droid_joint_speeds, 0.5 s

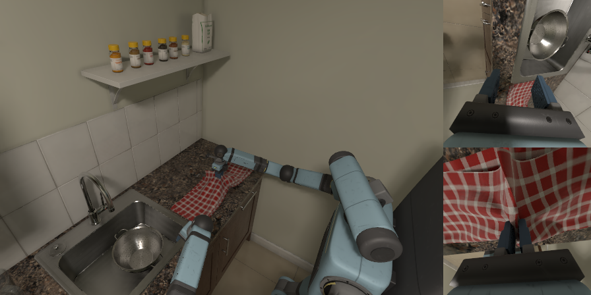R joints 61 24 -45 65 -128 104 25, 759 -296 1004, 0 0 -100, 0 -100 0, 11. L joints 85 48 -87 117 63 -82 -19, 584 218 1089, 43 0 -90, 90 1 43, 60. Torso joints 350. Camera 200 655 1921, 42 -72 -54, -84 -53 6

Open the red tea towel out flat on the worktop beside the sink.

[-0.12, -0.03, 0.00, -0.06, -0.08, -0.14, -0.04, 0.93, 0.00, 0.00, 0.00, 0.00, 0.00, 0.00, 0.00, 0.36, 0.000]
